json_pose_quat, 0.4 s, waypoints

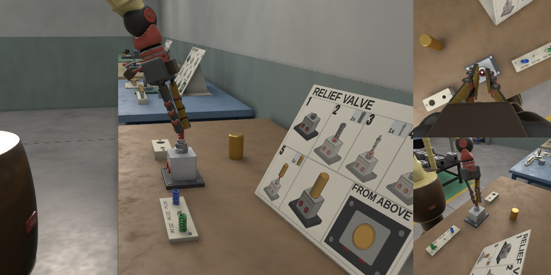R 548 150 1003, 33 -7 -94, -26 -97 -1, 15. Camera 554 -854 1250, 6 96 -27, 100 -6 0
{"arm": {"position": [0.548, 0.150, 1.003], "rotation": [0.016, 0.977, -0.129, 0.171], "gripper": 0.015}}

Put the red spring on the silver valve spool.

{"arm": {"position": [0.548, 0.150, 1.002], "rotation": [0.016, 0.977, -0.129, 0.170], "gripper": 0.031}}
